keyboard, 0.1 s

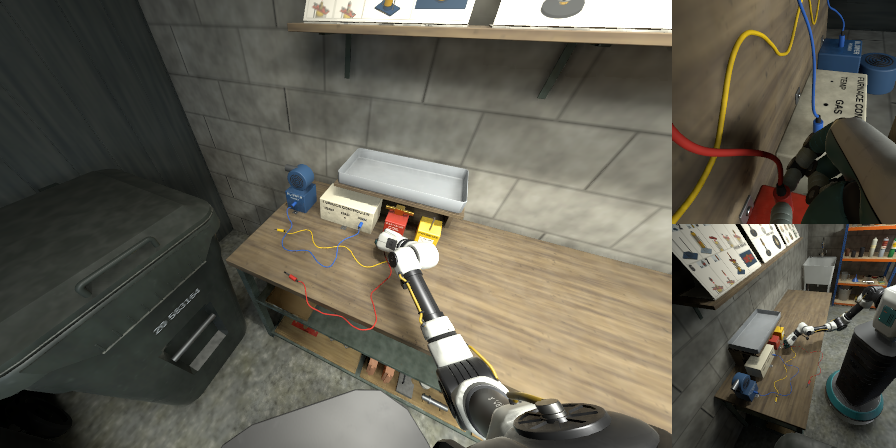R 209 635 578, 30 63 71, -92 0 39, 3, tips 17 34 106, 18 58 108, 6 45 62, -10 43 55, -22 42 51. Base. Camera 676, 1 68 73, 100 -1 0

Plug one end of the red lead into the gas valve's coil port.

> x3
